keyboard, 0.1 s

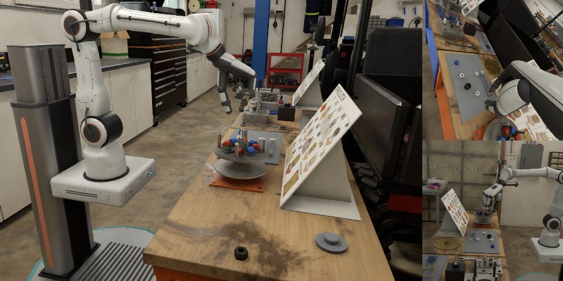R 88 247 1051, 5 100 -4, 90 -2 44, 14, tips 21 41 177, 22 91 178, 9 62 105, -14 57 94, -30 55 85. Base. Camera 419, 0 33 94, 100 -1 0

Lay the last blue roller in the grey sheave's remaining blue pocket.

> d4 f7 w18 i3 j1
